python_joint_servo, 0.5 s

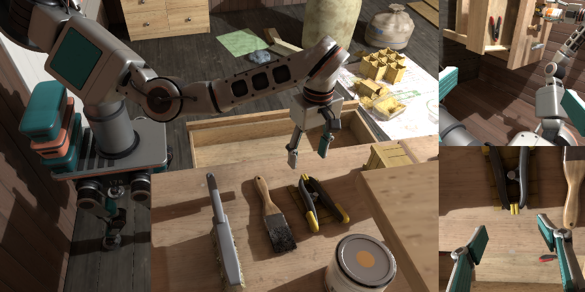R joints 57 36 -18 56 86 -140 121, 642 -572 252, 1 -7 -100, -97 -24 0, 76. L joints 63 57 -48 122 -84 74 -143, 441 110 469, 0 -85 -53, 0 -53 85, 144. Torso joints 367. Camera 365 -1098 884, 7 69 -72, 99 -15 -4
right.servo_j([1.000, 0.624, -0.307, 0.977, 1.500, -2.435, 2.112])
right.gripper.move(0.076)
left.servo_j([1.091, 0.995, -0.843, 2.123, -1.465, 1.285, -2.504])
left.gripper.move(0.144)
torso.move(0.367)

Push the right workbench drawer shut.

right.servo_j([0.903, 0.577, -0.444, 1.286, 1.578, -2.573, 2.314])
right.gripper.move(0.050)
left.servo_j([1.089, 0.996, -0.843, 2.124, -1.465, 1.283, -2.504])
